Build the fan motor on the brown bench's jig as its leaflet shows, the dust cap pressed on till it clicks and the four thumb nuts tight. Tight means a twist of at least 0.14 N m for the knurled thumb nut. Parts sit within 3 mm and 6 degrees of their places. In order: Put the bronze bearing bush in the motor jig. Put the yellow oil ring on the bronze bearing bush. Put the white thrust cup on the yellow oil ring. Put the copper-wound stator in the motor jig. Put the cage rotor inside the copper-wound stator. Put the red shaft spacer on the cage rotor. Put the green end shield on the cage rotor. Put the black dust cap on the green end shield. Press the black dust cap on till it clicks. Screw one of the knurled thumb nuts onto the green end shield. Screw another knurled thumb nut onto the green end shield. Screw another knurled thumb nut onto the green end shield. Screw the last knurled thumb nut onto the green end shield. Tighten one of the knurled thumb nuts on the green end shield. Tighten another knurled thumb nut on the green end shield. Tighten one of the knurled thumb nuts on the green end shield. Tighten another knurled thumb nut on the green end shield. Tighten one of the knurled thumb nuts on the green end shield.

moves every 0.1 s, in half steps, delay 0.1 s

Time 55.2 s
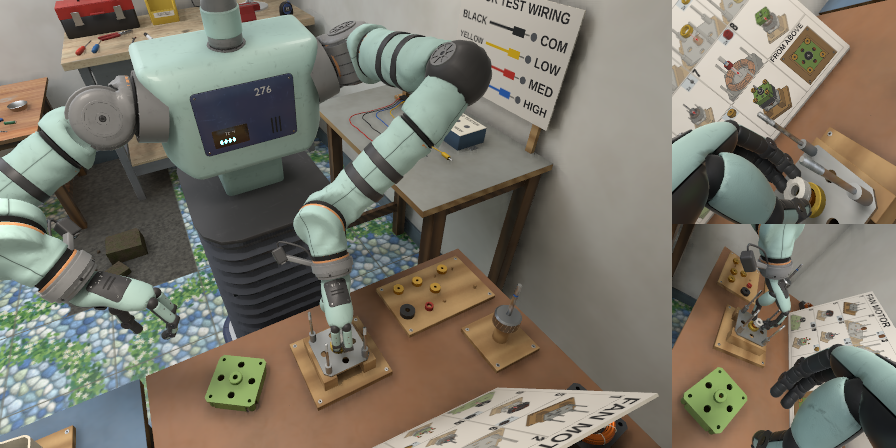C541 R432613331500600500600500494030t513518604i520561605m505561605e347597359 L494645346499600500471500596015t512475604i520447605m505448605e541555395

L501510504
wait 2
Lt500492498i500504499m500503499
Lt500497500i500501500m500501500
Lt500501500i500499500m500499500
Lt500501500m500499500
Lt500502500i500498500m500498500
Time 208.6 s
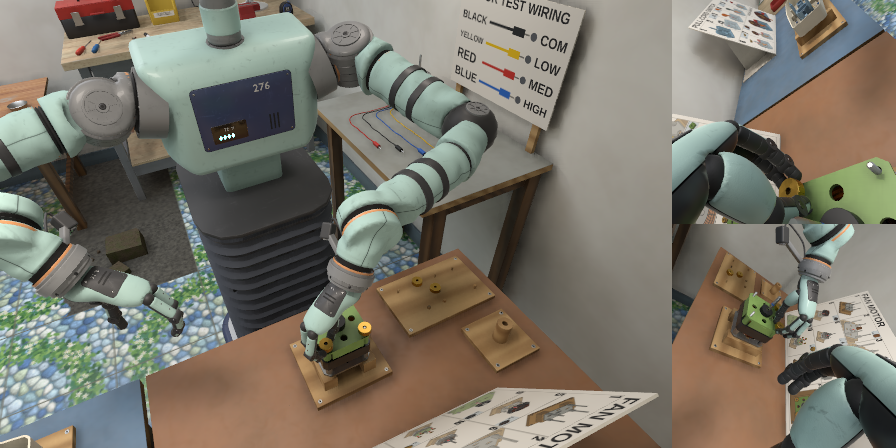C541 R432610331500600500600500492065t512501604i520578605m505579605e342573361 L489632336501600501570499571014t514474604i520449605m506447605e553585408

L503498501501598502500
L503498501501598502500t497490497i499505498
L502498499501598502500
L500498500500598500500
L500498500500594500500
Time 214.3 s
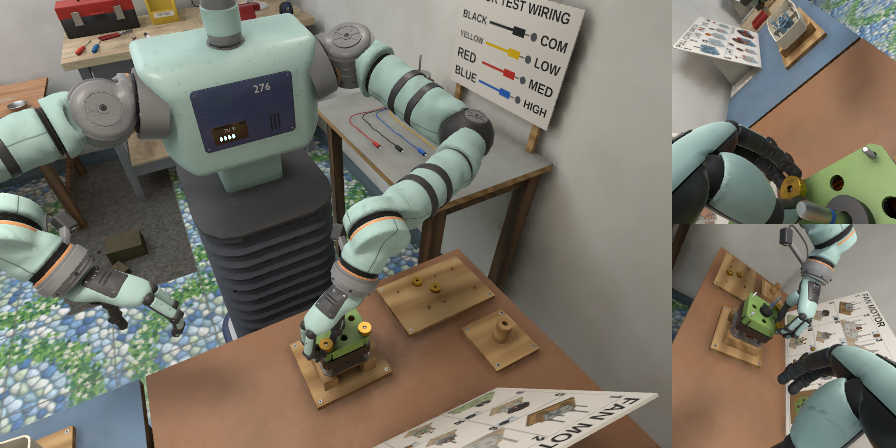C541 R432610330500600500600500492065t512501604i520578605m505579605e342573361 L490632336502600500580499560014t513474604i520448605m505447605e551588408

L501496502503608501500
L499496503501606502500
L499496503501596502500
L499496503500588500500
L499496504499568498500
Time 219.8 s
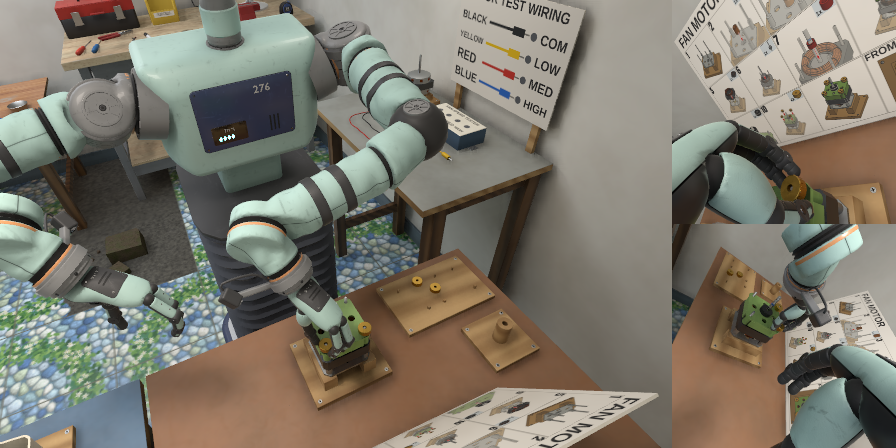C541 R432610330500600500600500492065t512501604i520578605m505579605e342573361 L490632336500600500413500549019t513476604i520445605m505446606e528575392

Li500505500m500500499
L501498502500506500500t500499500i499501500m500502499
L501498502500544500500t500496499i499502499m500504498
L501498502499584503500t500491497i499504498m500507498
L501498504499602503500t501489497i499506498
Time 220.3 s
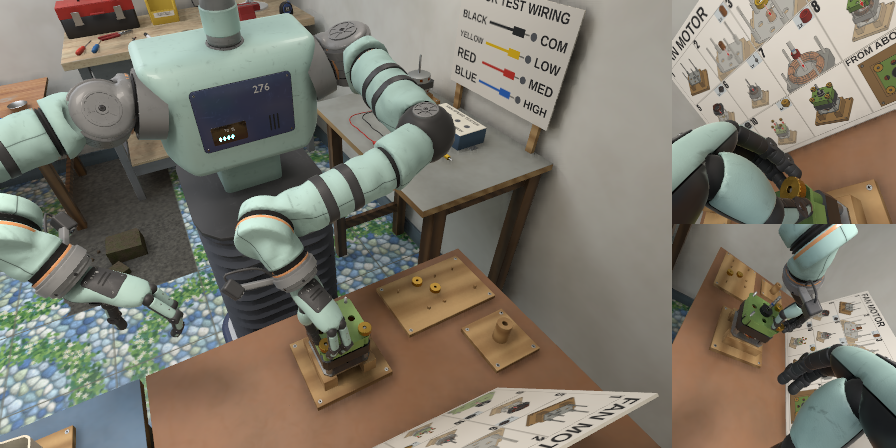C541 R432610330500600500600500492065t512501604i520578605m505579605e342573361 L490633335500600500427500568015t513475605i520447606m505447605e531577393

L501498504500606500500
L501498502500606500500e566518546
L501496502499606503500t500490497
L501496502499606503500t499490497i499504499
L501498502499606503500
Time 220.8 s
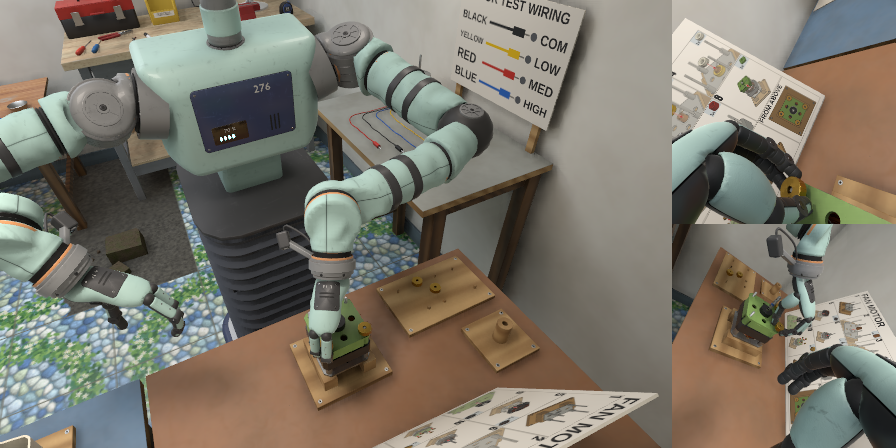C541 R432610330500600500600500492065t512501604i520578605m505579605e342573361 L490633335500600501518499598014t514474604i520448605m506448605e550584405

L501496502499604503500
L501496502501604502500
L501496502501606502500
L501496502499606503500
L501496502501606502500
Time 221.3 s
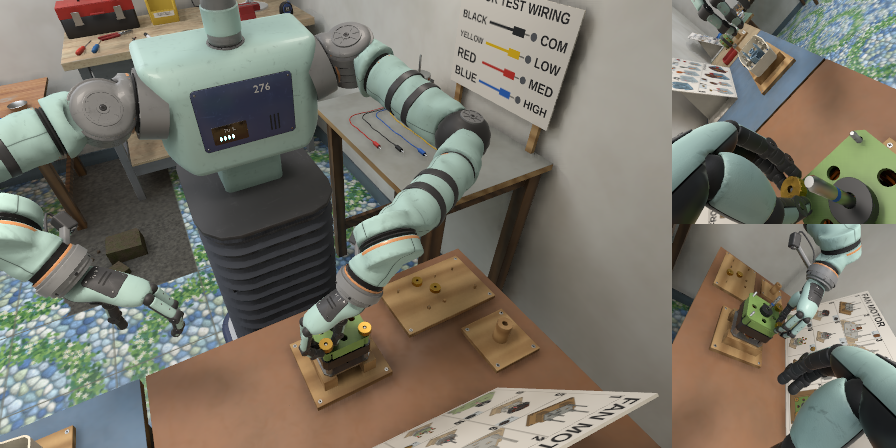C541 R432610330500600500600500492065t512501604i520578605m505579605e342573361 L490633336501600501593499537014t514474604i520448605m506448606e550587406

L499496503501606502500
L499496503500604500500
L499496503500598500500
L499496504500562500500
hold
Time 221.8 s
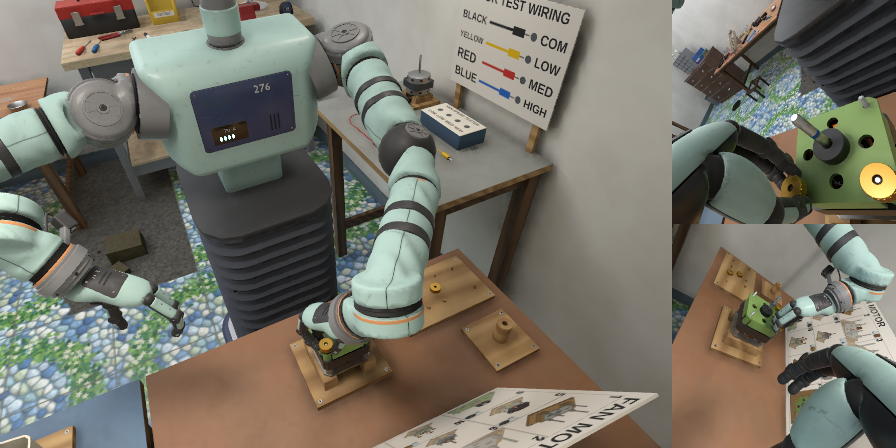C541 R432610330500600500600500492065t512501604i520578605m505579605e342573361 L490633336499600500585501448014t514474604i520447606m506448606e524584392

hold
hold
L499498504t499493498i499504499m499504499
L499498504499498498500t500498500i500501500m500501500
L499498504499490498500t500501500i500499500m500499500
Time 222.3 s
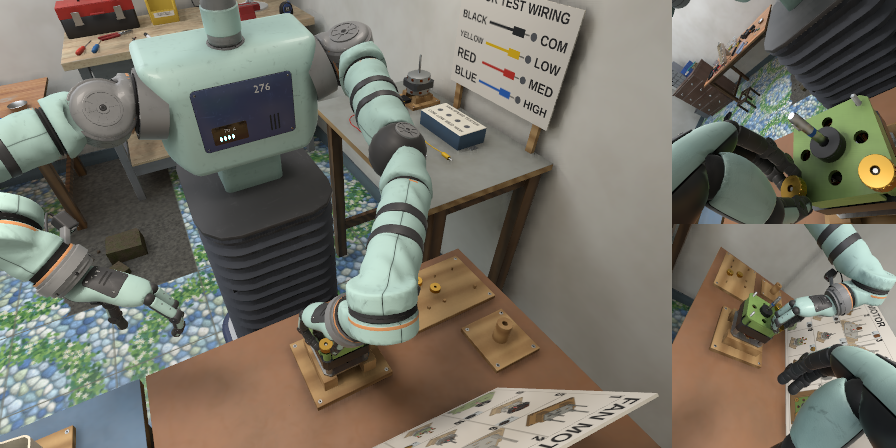C541 R432610331500600500600500492065t512501604i520578605m505579605e342573361 L490633336500600500583500445014t514474604i520447606m505448606e520583391

L499498504500476500500t500501500i500498500
L501498504500446500500t500501500i500498500m500498500
L501498504500414500500t500502500i500497500m500497500
L504498505499400503500t500504500i500495500m500493500e597518552
L504496505499398503500m500495500
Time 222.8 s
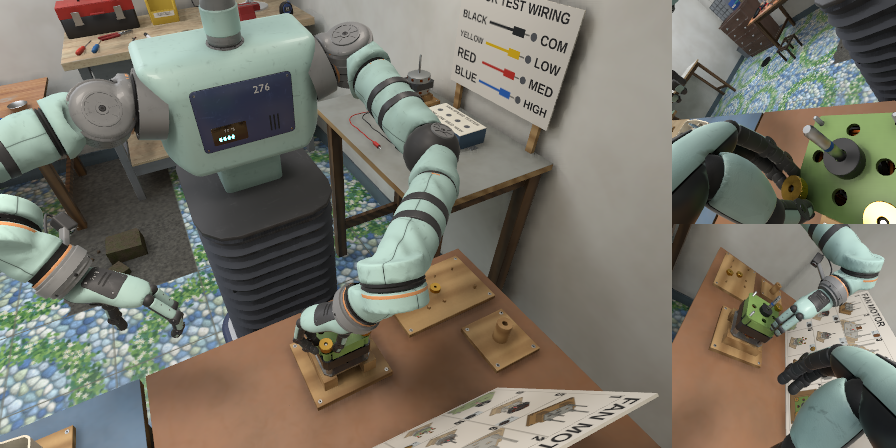C541 R432610330500600500600500492065t512501604i520578605m505579605e342573361 L489633335502600501600498492020t514478605i520445606m506445606e535587397

L501496504499398503500t499502500
L499498503499398503500
L499496503498398501500
L501496504498398501500
L501496504499398503500
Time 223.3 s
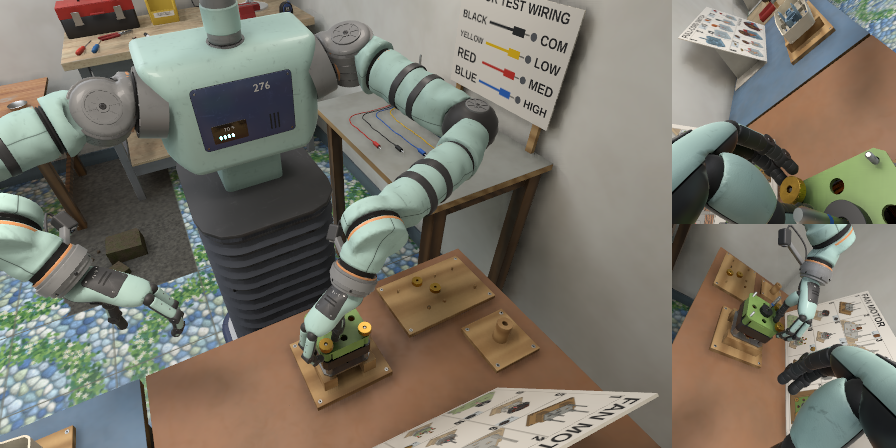C541 R432610330500600500600500492065t512501604i520578605m505579605e342573361 L490633335501600501562498578027t513480605i520441606m506441606e552583408

L499496503498398501500
L500496500497398499500
L500496500497398499500
L501496502499398498500
L501496502499398498500
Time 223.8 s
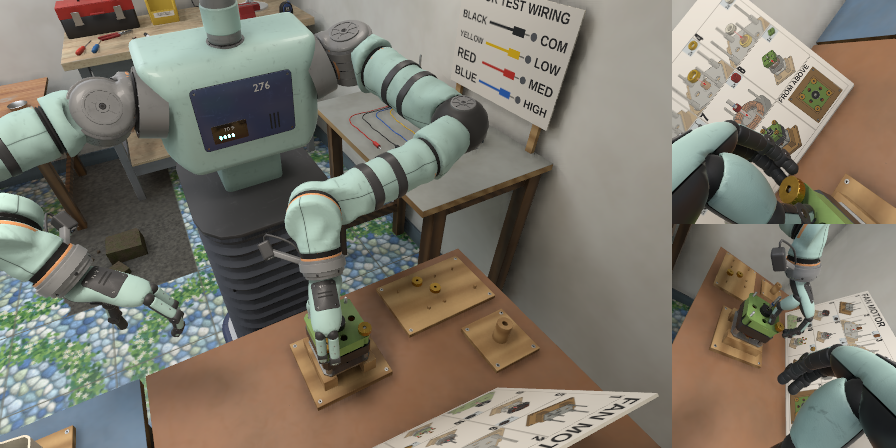C541 R432610330500600500600500492065t512501604i520578605m505579605e342573361 L490633335498600500470499595027t513480605i520441606m506441606e546579402

L501498502501398497500
L501496504501404497500
L501494504501440496500
hold
L501496504
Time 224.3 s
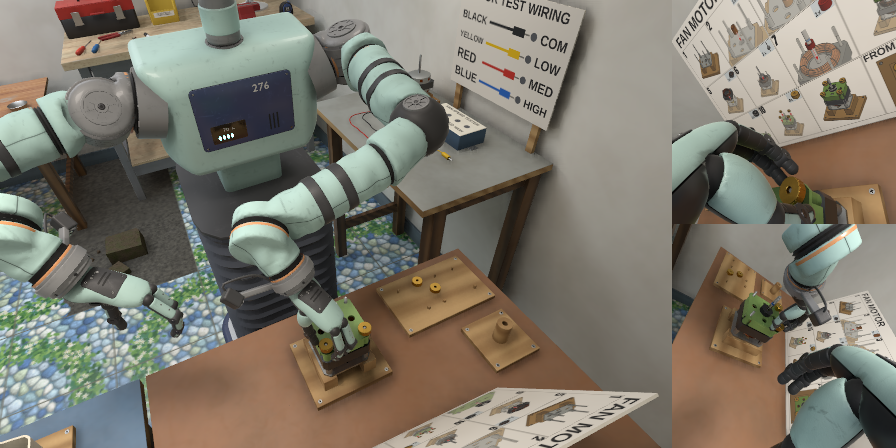C541 R432610330500600500600500492065t512501604i520578605m505579605e342573361 L490633335500600499413500549027t513480605i520441606m506441606e528573392

hold
Lt500496500i500504500m500504500
Lt500493500i500506500m500506500
Li500506500m500506500
Lt500494500i500506500m500506500
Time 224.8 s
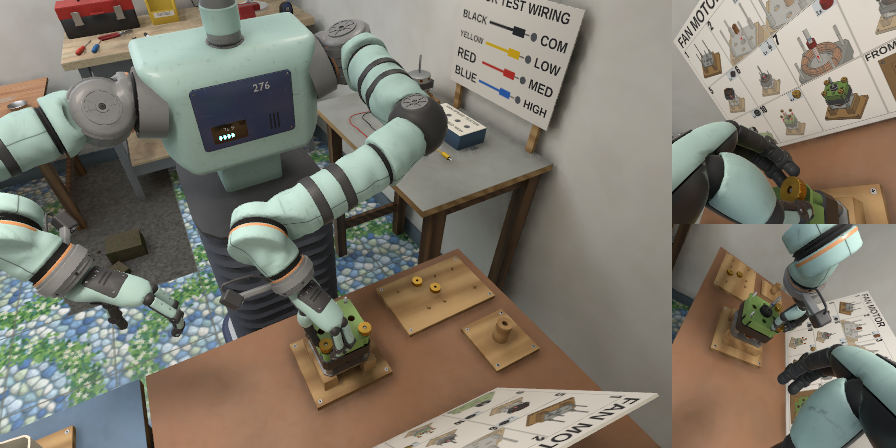C541 R432610330500600500600500492065t512501604i520578605m505579605e342573361 L490633335500600500413500549019t513476605i520445606m506445606e527573392

Lt500500499i500506500m500506500
Lm500501499
Lt500493498i499504499m500504498
Lt501489497i499504498m500505497
L499498504498506501500t501489498
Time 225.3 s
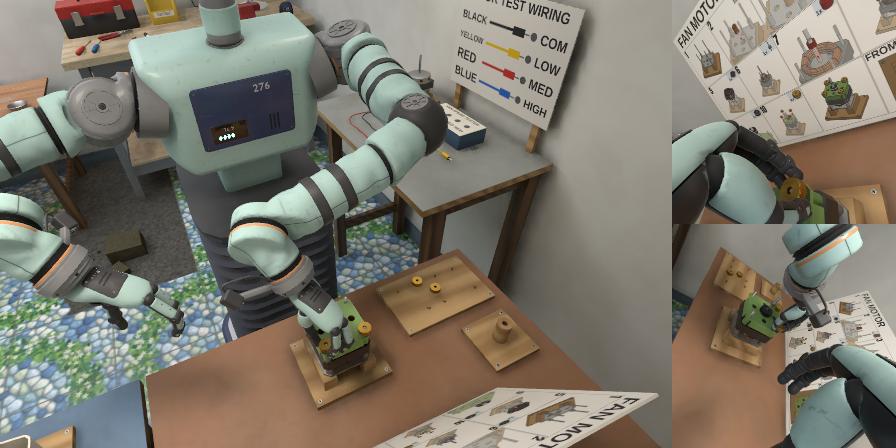C541 R432610330500600500600500492065t512501604i520578605m505579605e342573361 L490633335500600500413500549013t513475604i520450606m506449605e527573392

L499498504500544500500
L501498502500582500500
L501498504501598502500i499505498m499505498
L501498504501604502500t501490497
L501498502498604501500t500489497i499506498m499506498e568520546
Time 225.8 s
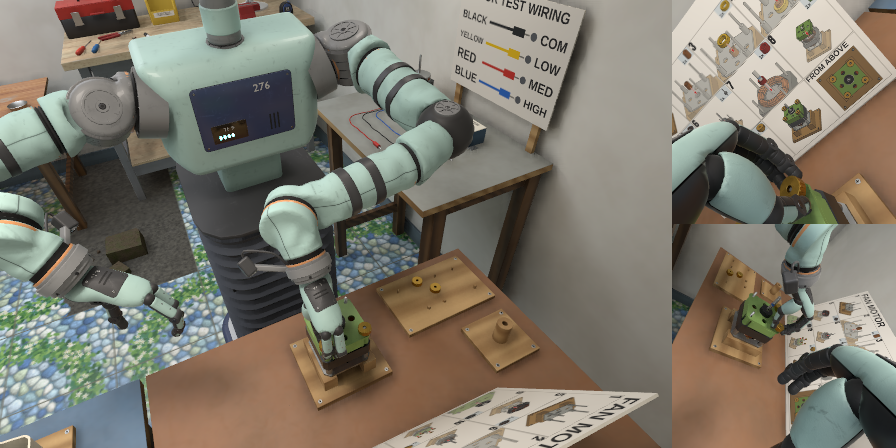C541 R432610331500600500600500492065t512501604i520578605m505579605e342573361 L490633335500600501457499590012t513473604i520448605m505449605e539579398

L501498502498604501500i499507498
L501498504501604502500t500489497i499506499
L503498503501602502500i499503499
L503496501499602503500t500491497
L502496499499602503500i499504499m501505498
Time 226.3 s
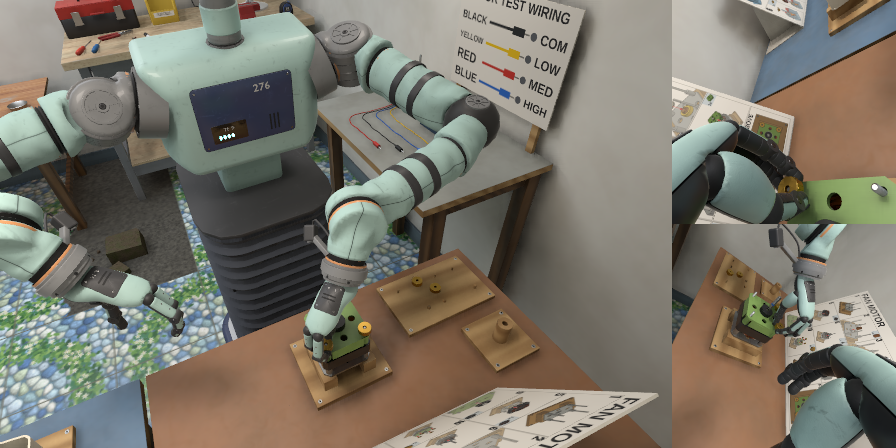C541 R432610331500600500600500492065t512501604i520578605m505579605e342573361 L489633336501600501552499585006t514470604i520452605m504451605e553582408

L502496499501602502500
L502496499501604502500
L500498500501604502500t498491497
L498498501501602502500
L499498503501602502500
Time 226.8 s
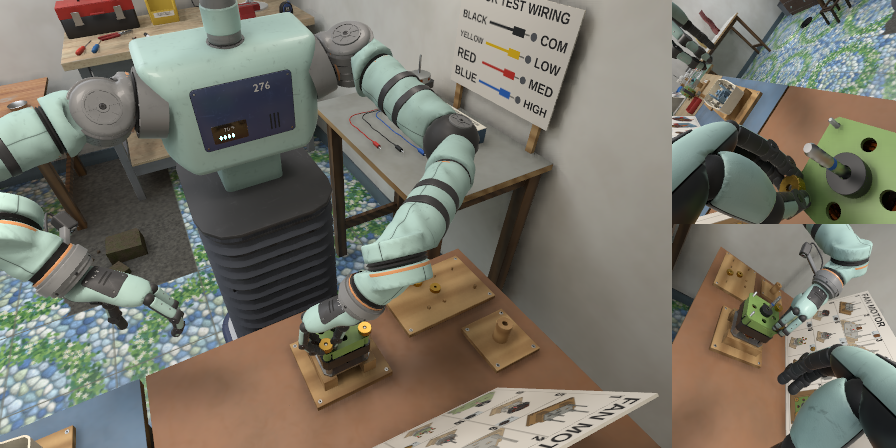C541 R432610330500600500600500492065t512501604i520578605m505579605e342573361 L490633336501600500600499504007t515470604i520451605m505451605e544587402

L499498503500596500500
L497496503500560500500
L498496505502522499500
hold
L499496504499500498500t499490497
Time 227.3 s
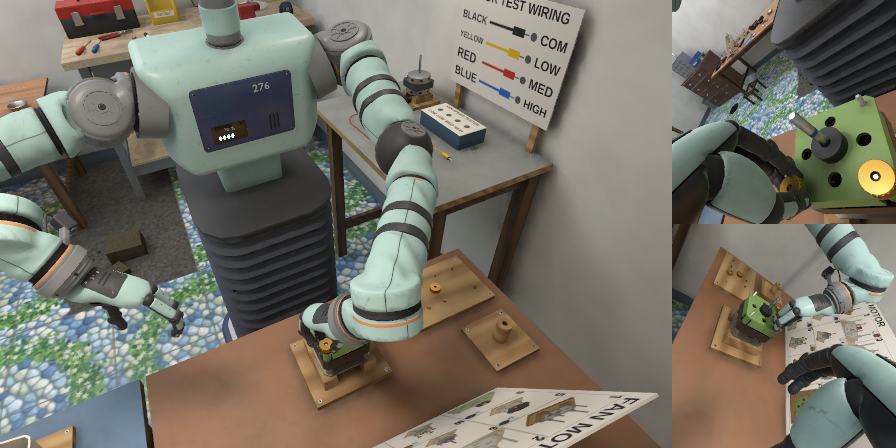C541 R432610330500600500600500492065t512501604i520578605m505579605e342573361 L490633336500600501586501450006t515470604i520451605m506452605e523584392

Lt498493498i499503499m499502499
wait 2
Lt498492497m500503499
Lt499496499i500502500m500502500
L499498504500498500500t501500500i500501500m501500500
L499498503500494500500t500501500i500499500m500499500
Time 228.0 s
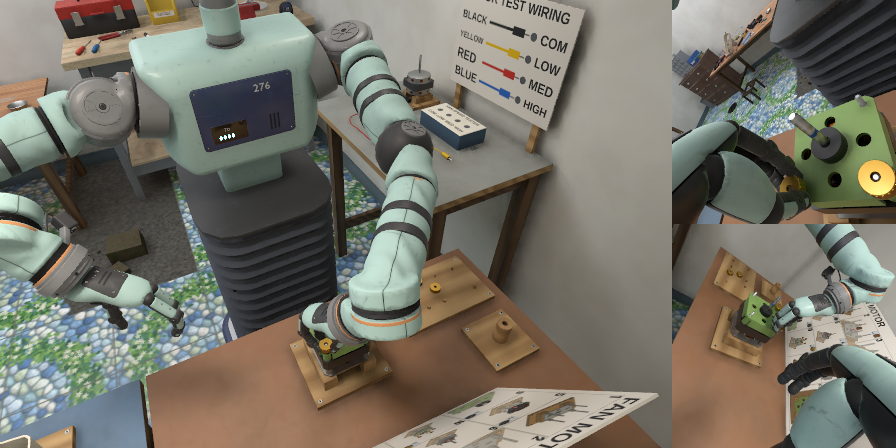C541 R432610330500600500600500492065t512501604i520578605m505579605e342573361 L490633336500600500587500450007t515470604i520451605m505452605e523583392

L499498504500486500500t499502500i499497500m500497500
L501498504500462500500t499504500i500495500m500495500e545524520
L503498503500428500500t498505500i500494500m500494500
L503498503500408500500t498507499i500493499m500492500
L503498503499402503500
